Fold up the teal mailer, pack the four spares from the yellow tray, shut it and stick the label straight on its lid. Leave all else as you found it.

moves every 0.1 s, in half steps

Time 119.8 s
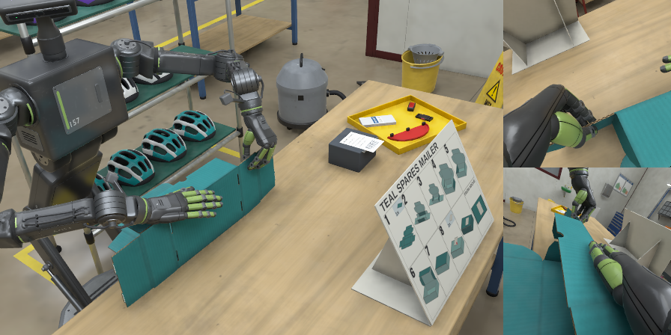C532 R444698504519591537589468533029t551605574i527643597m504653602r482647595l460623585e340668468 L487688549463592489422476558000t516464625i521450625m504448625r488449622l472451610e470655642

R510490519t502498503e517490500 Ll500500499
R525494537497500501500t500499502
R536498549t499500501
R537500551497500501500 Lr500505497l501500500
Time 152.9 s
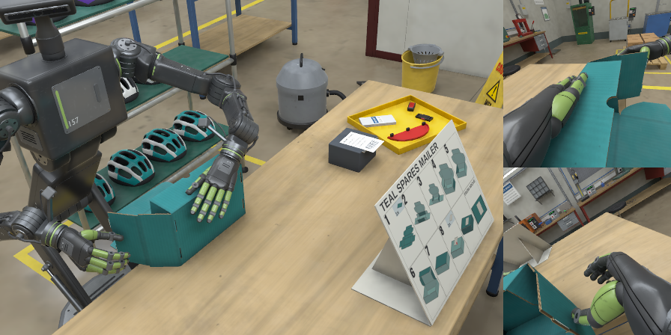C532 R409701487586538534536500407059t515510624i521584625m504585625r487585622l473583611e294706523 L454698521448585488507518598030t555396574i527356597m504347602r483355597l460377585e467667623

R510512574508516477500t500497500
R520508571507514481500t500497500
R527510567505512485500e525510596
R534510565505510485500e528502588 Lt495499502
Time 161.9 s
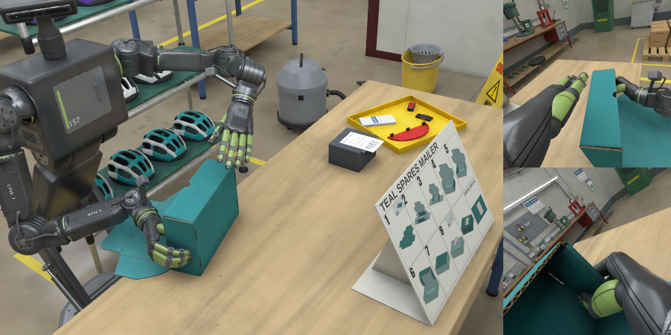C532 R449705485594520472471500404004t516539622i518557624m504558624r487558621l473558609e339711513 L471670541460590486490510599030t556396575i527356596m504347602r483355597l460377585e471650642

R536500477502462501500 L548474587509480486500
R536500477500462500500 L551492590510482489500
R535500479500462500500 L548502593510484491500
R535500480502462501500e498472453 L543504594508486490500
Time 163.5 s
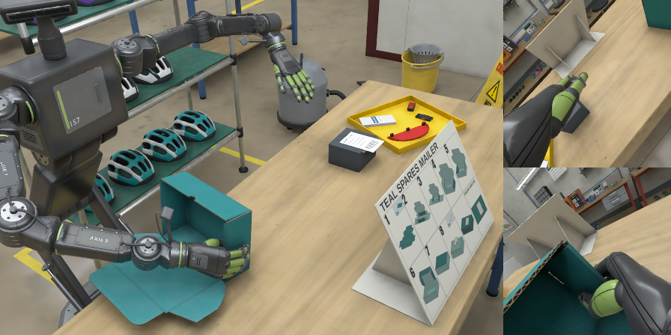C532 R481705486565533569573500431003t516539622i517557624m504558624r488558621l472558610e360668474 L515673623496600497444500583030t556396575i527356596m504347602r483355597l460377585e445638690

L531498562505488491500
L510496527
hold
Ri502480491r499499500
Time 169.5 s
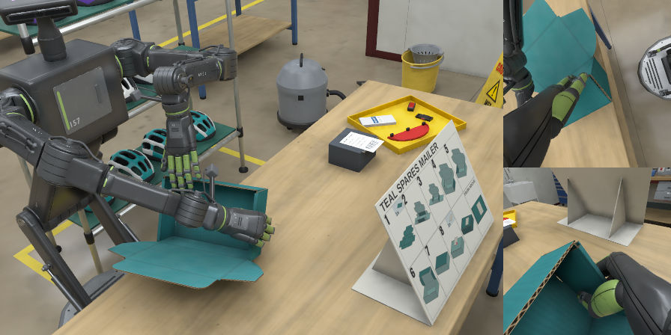C532 R492705504521575562595499469003t518539622i522557624m504557624r488557622l473558609e389640488 L448673539523583550516446582030t556396575i527356596m504347602r483355597l460377585e468636603

R505502529481484506500 L498500516504488508500e504494512
R504502531483484505500 L500500517504488508500e506488519
R502500530483484505500 L498500516501488509500e506490519
R501502526483486505500 L497500514501490509500e504496512
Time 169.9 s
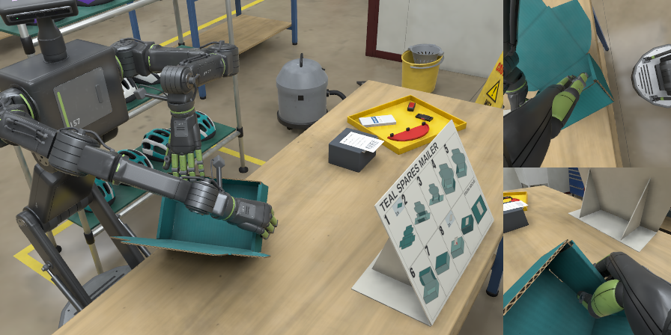C532 R493706510509585552599500483003t518538622i521557624m504557623r488556621l473558609e394638494 L448673543511583554512445583030t556396575i527356596m504347602r483355597l460377585e469635606

R501498515490492503500 Le503496510
L497500503502498501500
hold
R494498498
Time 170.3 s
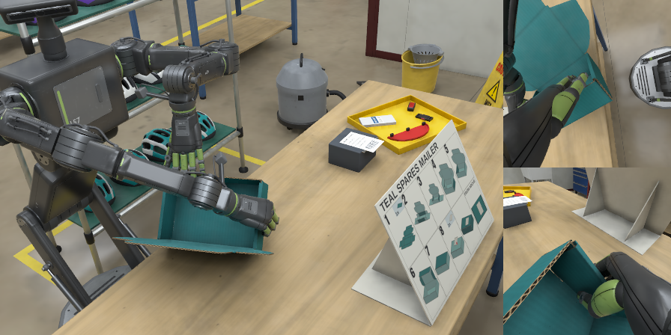C532 R493706511507586550599500485003t518539622i521557624m504557623r488556621l473558609e395637496 L448673544509583555511444582030t556396575i527356596m504347602r483355597l460377585e469634607

L498494499
L498474499
L499452497
L497444497e494454498
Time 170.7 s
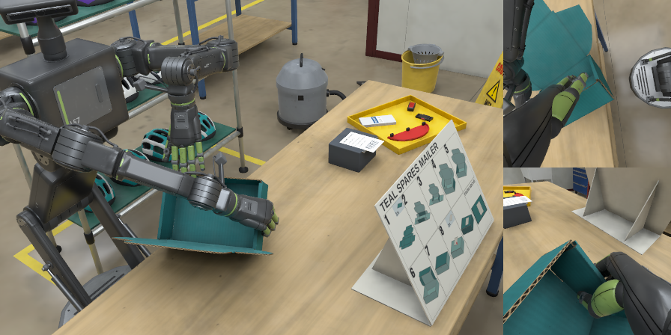C532 R493706511508586550599500485003t518538622i521557624m504557623r488556621l473558609e395637496 L448667543509583555511444582030t556396575i527356596m504347602r483355597l460377585e469631607

R496500505498498499500 L502444505498498499500e497452509
R499502521487488500500 L527448537494492498500e509470548
R502504537478476501500 L552454569490488499500e518486587
R505504546474472501500 L560458587488486498500
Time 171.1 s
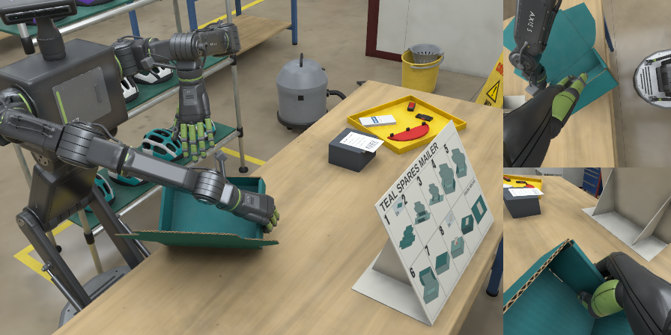C532 R493707514503590543600499494003t518538622i521557624m504557623r488556621l473558609e397637499 L454657551508585552506448585030t556396575i527356596m504347602r483355597l460377585e470623617

R502502547474472501500e519508530 L558458588488486498500
R494504542475474500500e509510516 L555464583490486499500e502500549
R487508531476474496500e504508508 L557474578491484497500e498508590
R482508527479472495500e501504503 L560496581486480497500e490514611
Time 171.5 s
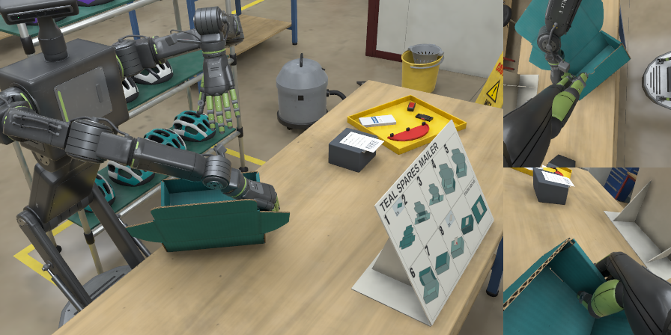C532 R493709523497597525599500515003t518539622i521557624m504556623r488556621l473558609e399637503 L467650569504589545495455589030t556396575i527356596m504347602r483355597l460377585e471624638

R480508527479472495500e499504497 L565512587484478497500e483526613
R481508529477472494500t502528486m501496499r500496498e499504496 L567524585484478497500e476532604
R482508527477470494500e498508495 L568526584482478496500
R477506522479470493500e496510488 L567526581483478494500
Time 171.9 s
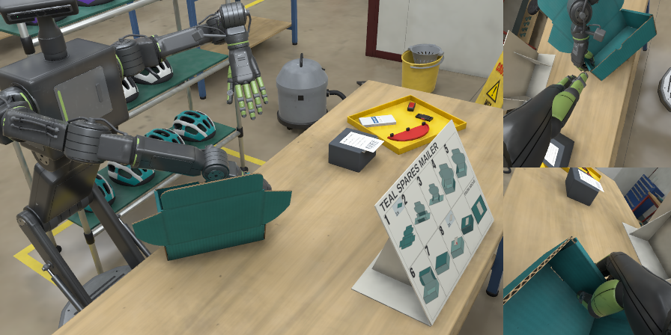C532 R489712529498600504592500539003t519538622i521557624m505556624r488554620l473558609e399637502 L484656590499595531476470592030t556396575i527356596m504347602r483355597l460377585e466630663

R473508516484470490500 L568524577485478495500
R470510513484468490500r500499500 L566526577484478497500
R470510513484468490500 L564528576482478496500
R471508515484468490500 L566530578483478494500
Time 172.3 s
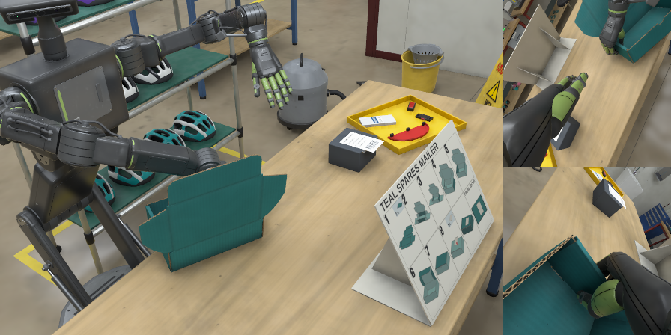C532 R483715532506600492580500560003t519539622i521557624m505556624r488554620l473558609e397636498 L500663607497598518460482590030t556396575i527356596m504347602r483355597l460377585e456635679

R473508516485468488500 L567528581485478495500
R471508509488468487500 L564528582484478497500
R468508501491466488500 L563528580482478496500
R468508499491466488500 L564526578483478494500
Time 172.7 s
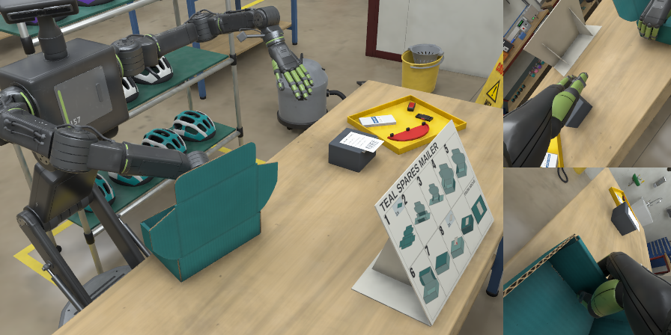C532 R478717534518597486562499578003t519539622i521557624m505556624r488554620l473558609e393637494 L515669625498600505445495583030t556396575i527356596m504347602r483355597l460377585e447637689

R470508500491466488500 L556522571485482495500
R471508503491466488500 L531512543491488497500
R474506501493470489500t500528486i499477488 L508502513
R483504500496482494500
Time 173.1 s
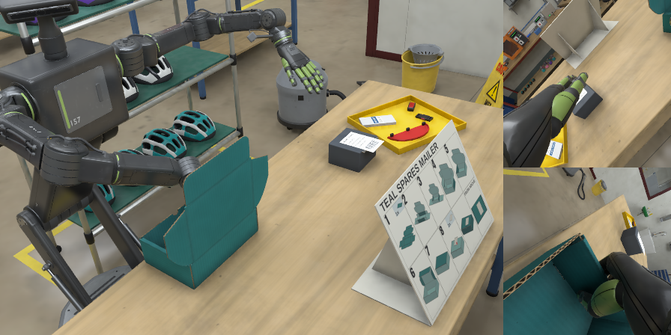C532 R473718534530594486542500591003t519539622i521558624m505556624r488554620l473558609e389641488 L521672633500600499439501579030t556396575i527356596m504347602r483355597l460377585e444637691

hold
hold
hold
B500502499
B501507498
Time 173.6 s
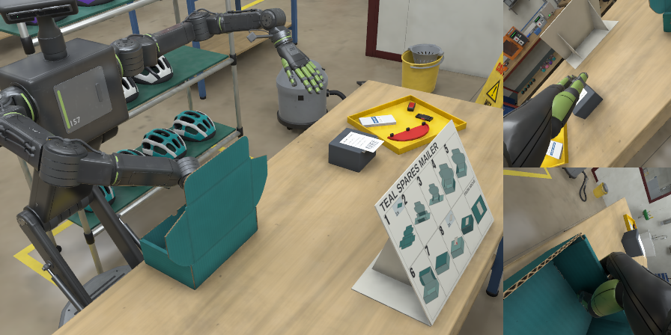C532 R473718534531594486542500591003t519539622i521558624m505556624r488554620l473558609e389641488 L521672633500600499439501579030t556396575i527356596m504347602r483355597l460377585e444637692

B503514497
B504521495
Rt499527486i499476487 B505528493
B507534491
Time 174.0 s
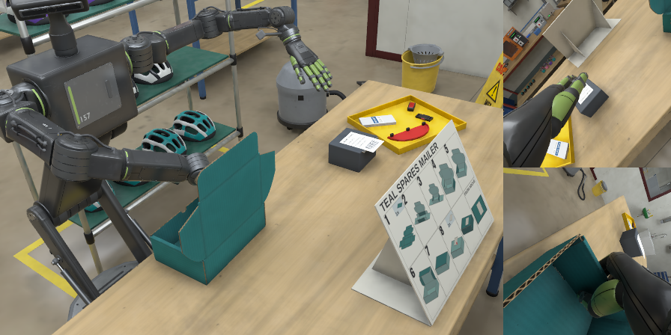C532 R480718539530594485543500590003t518539622i520557624m505556624r488554621l473558609e394642494 L530672637500600499441501580030t556396575i527356596m504347602r483355597l460377585e453637696

B508539490
R497502501 B508544489
B509548487
L497498501 B510551486
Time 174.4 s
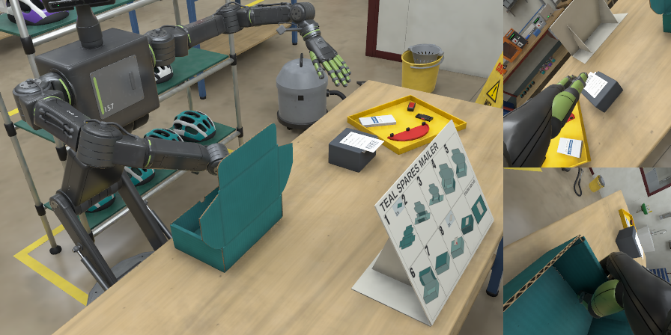C532 R492718549529594484546500589003t518539622i520557623m505556624r488554621l473558609e404641506 L546672644500600499444501583030t556396575i527356596m504347602r483355597l460377585e470637706

B511554486
B511556486
B511556485
B511556485
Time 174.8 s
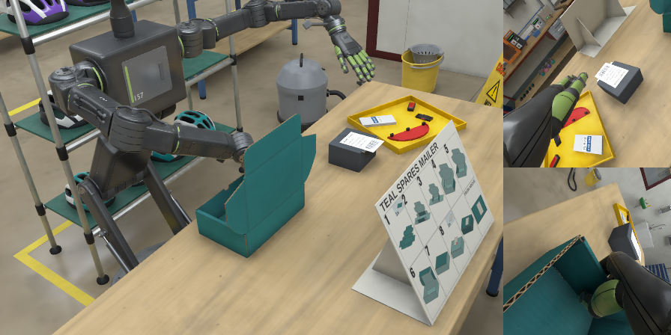C532 R509718560529594483550501586003t518539622i520557623m505556624r488554621l473558609e419641520 L567672653500600499447501585030t556396575i527356596m504347602r483355597l460377585e493637718

B511556486
B511554486
B510551486
B509548488
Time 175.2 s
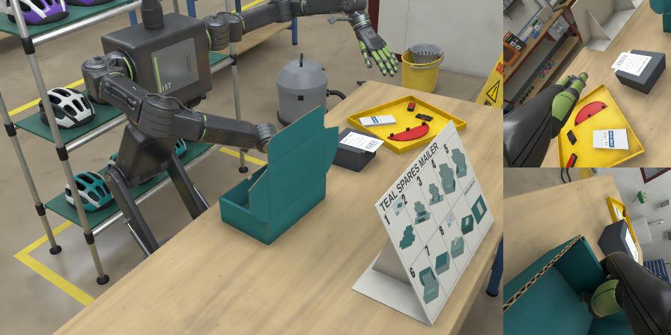C532 R525718569528594482554501584003t518539622i520557623m505556624r488554621l473558609e433641534 L587672660500600499451501587030t556396575i527356596m504347602r483355597l460377585e517637728

B509543489
B508538490
B506533491
B505528493
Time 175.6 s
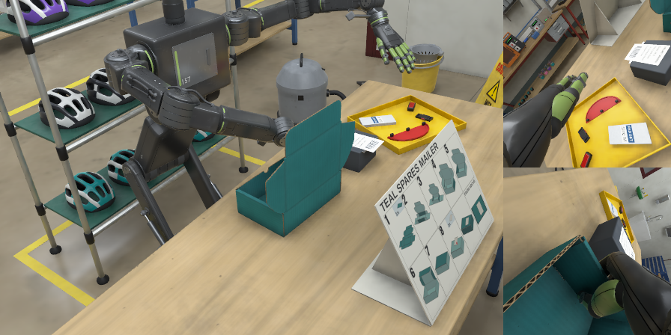C532 R536718575527594481556500583003t518539622i520557623m505556624r488554621l473558609e444641543 L601672664500600499454501589030t556396575i527356596m504347602r483355597l460377585e534637735

B504521495
B502514496
B501507498
hold
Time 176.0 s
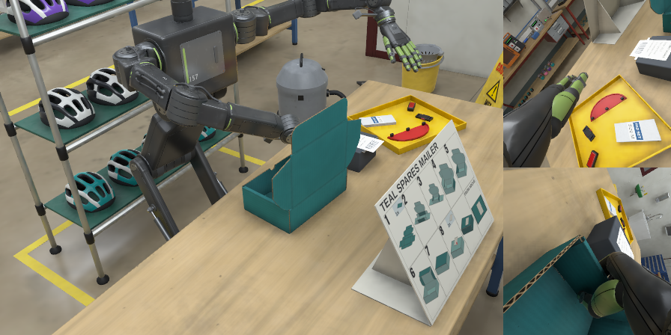C532 R540718578527594480557501582003t518539622i520557623m505556624r488554621l473558609e448641547 L606672666500600499454501589030t556396575i527356596m504347602r483355597l460377585e541637737

hold
hold
hold
R501498503500498500500 L499498502
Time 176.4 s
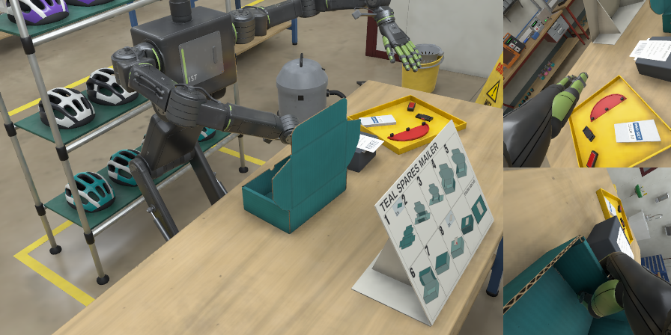C532 R540718577527594481557500582003t518539622i520557623m505556624r487554621l473558609e449641547 L605672666500600499455501589030t556396575i527356596m504347602r483355597l460377585e540637737

R508498503500494500500
R511498504500488500500
R511498504500486500500
R512498502500484500500
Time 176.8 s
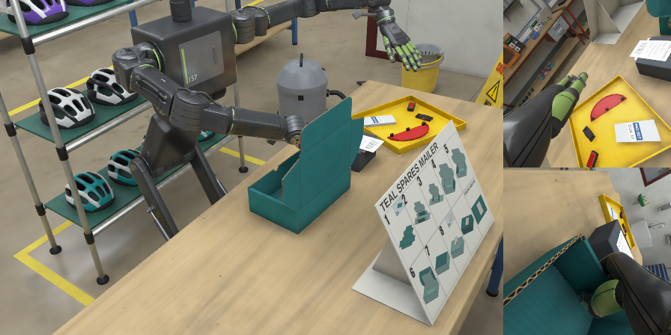C532 R543718578529594483550500587003t518539622i520557623m505556624r488554621l473558609e450645549 L605672665500600499455501589030t556396575i527356596m504347602r483355597l460377585e541637737

R513496500500484500500
R512496502500486500500
R506496502500492500500
hold
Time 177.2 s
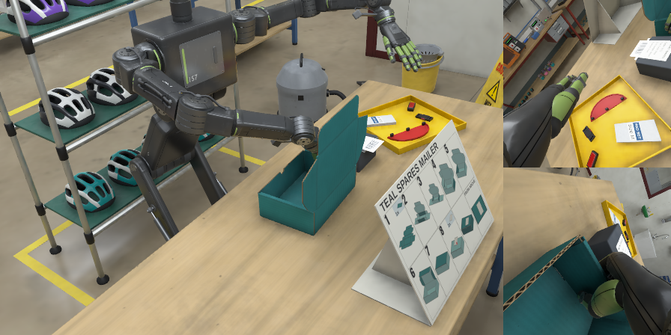C532 R545718579530594486542500591003t518539622i520557623m505556624r488554621l473558609e452649551 L606672666500600499454501589030t556396575i527356596m504347602r483355597l460377585e541637737

Rt499527486r501500500
hold
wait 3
R496496499
hold
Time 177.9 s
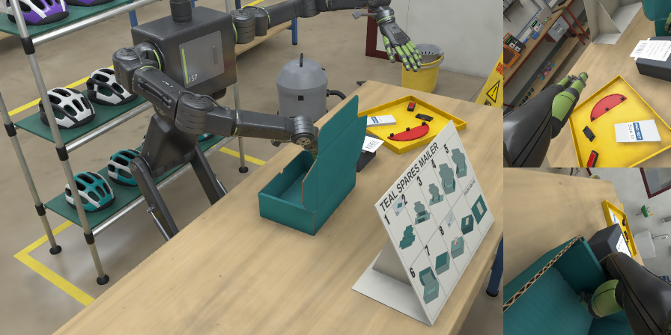C532 R545718578530594486542500591003t517539622i520557623m505556624r488555621l473558609e452649551 L605672666500600499454501589030t556396575i527356596m504347602r483355597l460377585e540637737

hold
R496498501
hold
Lt503502501i499502503m500501501
Lt519519511i496510511m499523517r500508508l500502502
Lt522548530i492519518m499570522r502548524l503522515
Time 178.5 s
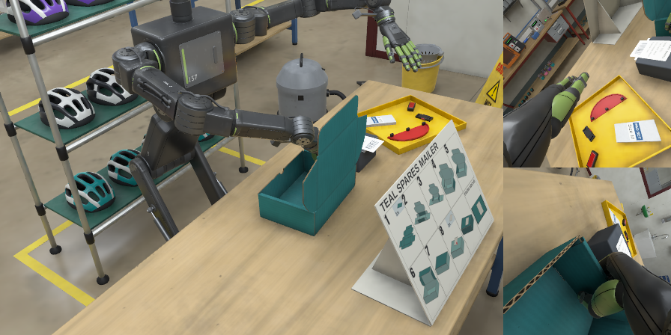C532 R545718578530594486542500591003t517539622i520557623m505556624r488555621l473558609e452649551 L605672666500600499455501589030t557397575i526357598m504347603r483355597l460377585e541637737

Lt500576544i490527520m501601490r506591505l511563514
Lt457591541i492528517m502583459r507592467l517579485
Lt445573523i496521511m503542451r505558447l514560460
Lt457543506
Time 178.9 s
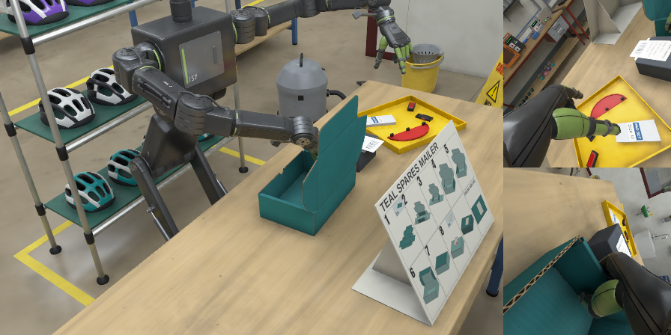C532 R545718578530594486542500591003t517539622i520557623m505556624r488555621l473558609e452649551 L605672666500600499454501589055t540492626i515390622m506454584r489458581l474459580e540637737

Lt481521497l505502481
Rr499500501 Lt489508497r500500496l502500495
Rt499514495i500488495m500498499 L494512498500506500500t493496500i500511501l501500498
Rt501500500i500499500m500499500r500500499 L493540495500516500500i500507502
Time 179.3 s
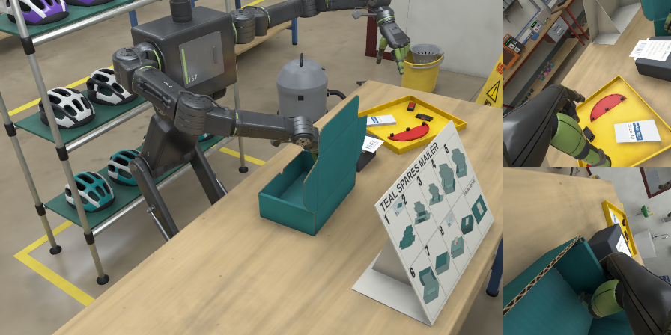C532 R545718578530594486542500591003t517539622i520557623m505556624r488555621l473558609e452649551 L605672665500600499455501589070t519511623i515395624m506456575r490460567l479461561e541637737

R496496501t500498500i500502500m500502500r501502499l500502500 L492558493500522500500t498479503i500520503m500500497r500500498l500500498
R497494501t500496500i500504500m500504500r501504499l500505500 L492562493500524500500t499494500i499504500m500500499r500500499l501500500
R498482499t499489500i500512500m500512500r500513501l500512500 L494562494501526498500t500497500i500501499
R497464501t498481501i501520501m500516501r500518501l500514501 L494560492499526497500i500494499r500500501
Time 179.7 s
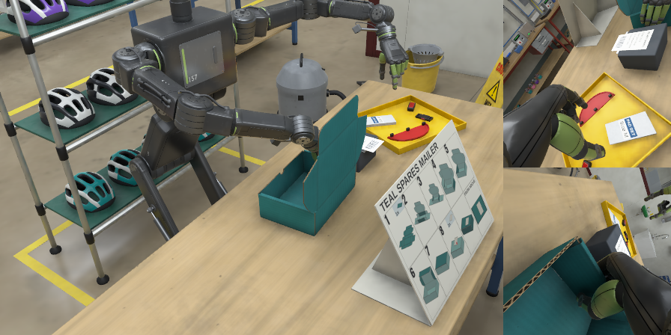C532 R545717578530594486542500591010t518535623i519561624m505559624r489558621l473562609e452648551 L604685664499600500471500596048t515497625i515411627m506456573r490460565l479461559e542639736

R495444502t498484501i501514501r499515501l500513501 L493562489498524499500t501484500i501514500m500500499r500499499l500499498
R490432503t498491501i501506501m499508501r499509500l500509500 L490562486500524500500t500501500i500499500m500500501r500500501l500499500
R483422500 L491546488500518500500t500491500i500509500m500500499r500500499l500500499
R476412496501502498500 L493518495500508500500t499509499i499491499m500500501r500500501l500500501
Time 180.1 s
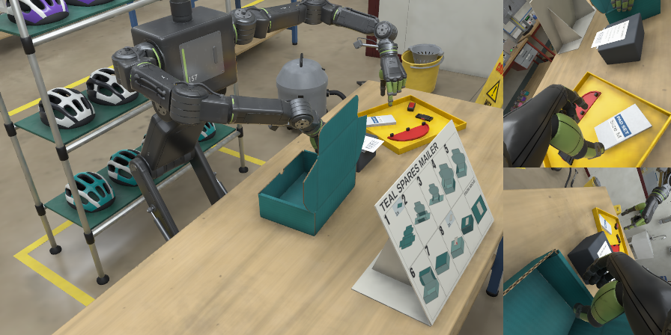C532 R543703579530594486542501591042t515518624i520576625m504575625r487575622l473577609e450639548 L603700661500600499490501599045t516494625i515412626m506456574r490460566l479461559e545642732

R457422483505508498500r500501500 L496500501
R432452465513520498500 L496496501i500493499
R415474453518528498500
R409480453518530498500
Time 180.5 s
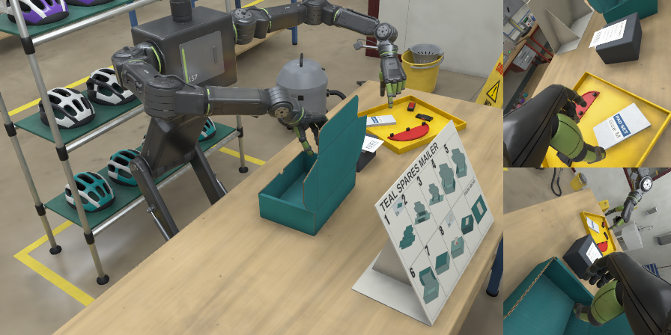C532 R530691572530595489554493584042t515518624i520575625m504575625r487576622l473578609e433630538 L603701661500600499491501600053t515499624i515407625m506456574r490460566l479461559e545642731

R407478457518530498500
R407478457518528498500
R406478454518528498500
R402478453517528500500
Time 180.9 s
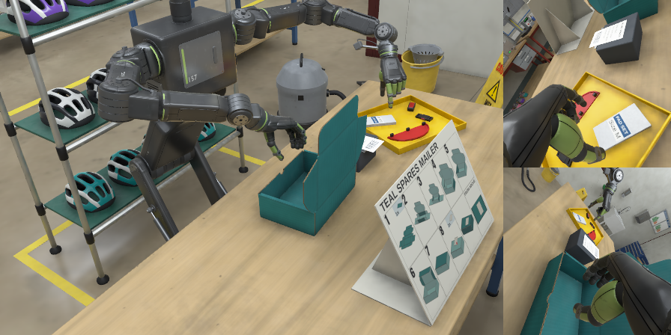C532 R510686562530595495571481568042t515518624i520575625m504575625r487576622l473578609e408627532 L603701661500600499491501600053t515499624i515407625m506456574r490460566l479461560e545642731

R404478449517528500500
R407480444517528500500
R409484445515526499500
R411484447515524499500
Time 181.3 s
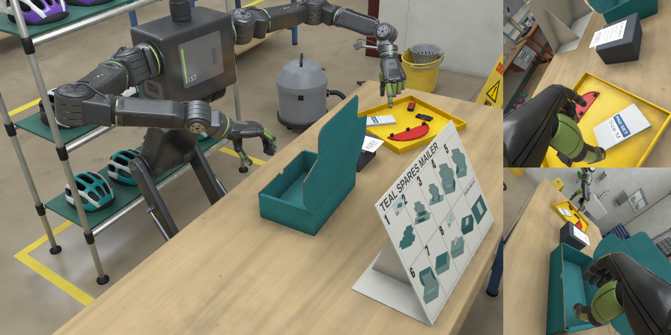C532 R490682550531595500583473548042t515518624i520575625m504575625r487576622l473578609e382629534 L603701661500600499491501600053t515499624i515407625m506456574r490460566l479461560e545642731

R411482447515524499500
R411480445515526499500
R411482445515526499500
R409486445516526497500
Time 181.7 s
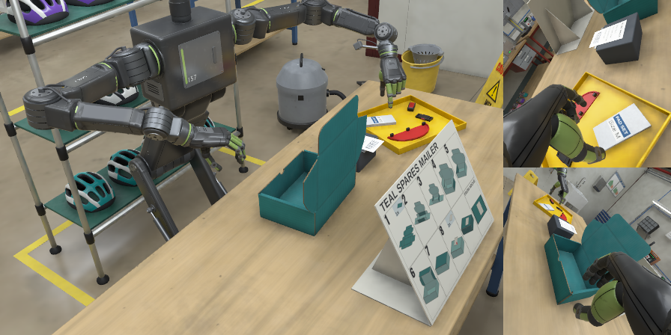C532 R470678538533594505590467527042t515518624i520575625m504575625r487576622l473578609e360634542 L603701661500600499491501600053t515499624i515407625m506456574r490460566l479461560e545642731

R428490458511520498500
R464496481
R493498495
hold
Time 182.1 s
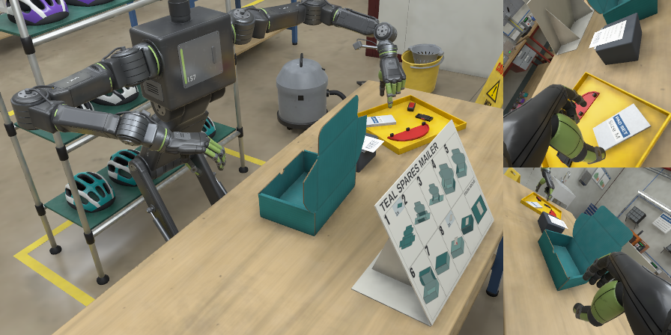C532 R461677532535593507592464517042t515518624i520575625m504575625r487576622l473578609e352636547 L603701661500600499491501600053t515499624i515407625m506456574r490460566l479461560e545642731

hold
hold
hold
L497496503
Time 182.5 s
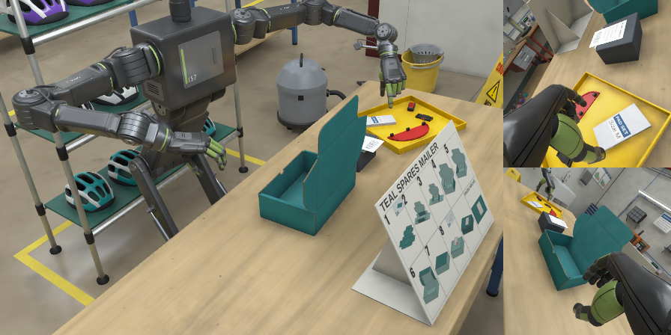C532 R461677533534594507592465518042t515518624i520575625m504575625r487576622l473578609e353636547 L603701661500600499491501600053t515499624i515407625m506456574r490460566l479461560e545642731

hold
hold
L482532498
L467564497
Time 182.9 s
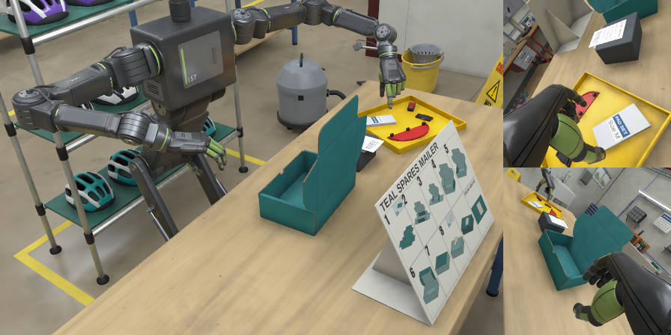C532 R461677532534594507592465518042t515518624i520575625m504575625r487576622l473578609e353636547 L602704661500600499491501600053t515499624i515407625m506456574r490460566l479461560e545642732

L471568498
L481556500
L489544500
L495534502
